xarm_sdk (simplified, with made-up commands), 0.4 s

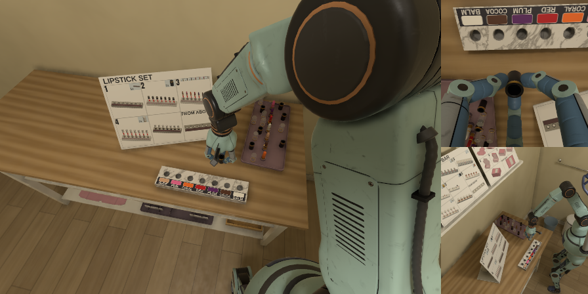R 401 185 149, -1 0 -100, 72 70 0, 16, tips 0 -17 147, 15 8 147, -12 7 146. Base. Head -3 56. Camera 41 206 746, 56 -3 -83, -5 -100 0
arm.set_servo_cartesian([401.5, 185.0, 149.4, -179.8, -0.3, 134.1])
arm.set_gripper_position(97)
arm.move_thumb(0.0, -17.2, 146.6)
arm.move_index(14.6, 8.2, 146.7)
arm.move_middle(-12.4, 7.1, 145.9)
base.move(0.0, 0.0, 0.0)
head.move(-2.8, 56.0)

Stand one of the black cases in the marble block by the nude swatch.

arm.set_servo_cartesian([390.0, 223.0, 136.2, -179.8, -0.3, 134.1])
arm.set_gripper_position(8)
arm.move_thumb(0.0, -7.1, 142.4)
arm.move_index(3.5, -1.5, 139.7)
arm.move_middle(-3.5, 2.8, 141.7)
base.move(0.0, -0.1, 0.0)
